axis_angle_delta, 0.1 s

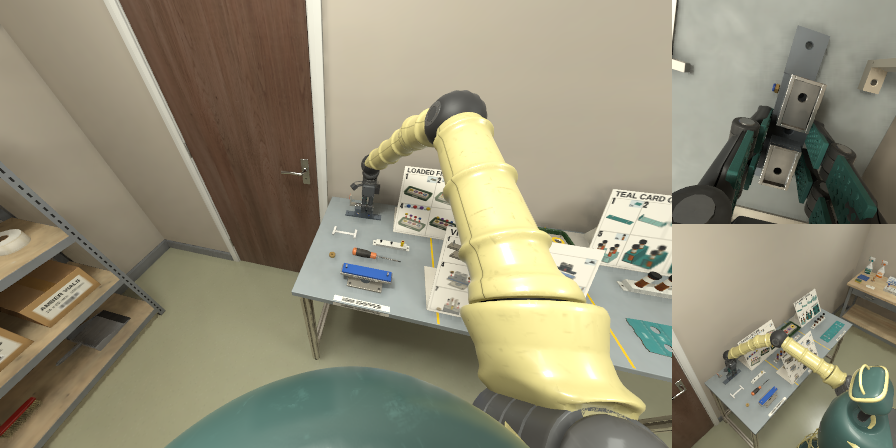R 928 -378 59, 1 -1 -100, 90 -44 1, 33. Camera 131 -21 749, 71 -18 -68, -24 -97 0

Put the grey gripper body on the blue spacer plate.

position: 0.0 0.0 0.0; gripper: 0.0
